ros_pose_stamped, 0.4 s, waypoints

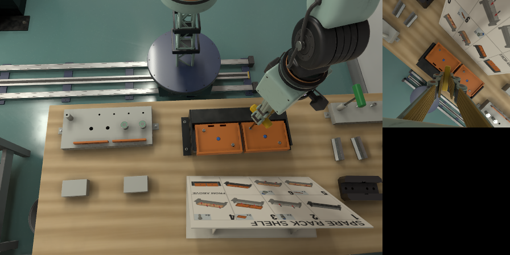R 722 155 196, 0 0 -100, 55 -84 0, 17. Base. Camera 977 -108 871, -32 8 -94, 7 100 6
pose: {position: {x: 0.7221, y: 0.1546, z: 0.1960}, orientation: {x: -0.958, y: -0.287, z: 0.001, w: 0.002}}
gripper: {position: 0.0168}
base: {forward: 0.0000, left: 0.0000, turn_left: 0.000}

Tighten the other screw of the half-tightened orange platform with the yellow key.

pose: {position: {x: 0.7218, y: 0.1544, z: 0.2029}, orientation: {x: -0.926, y: -0.378, z: 0.003, w: 0.002}}
gripper: {position: 0.0000}
base: {forward: 0.0000, left: -0.0001, turn_left: 0.000}
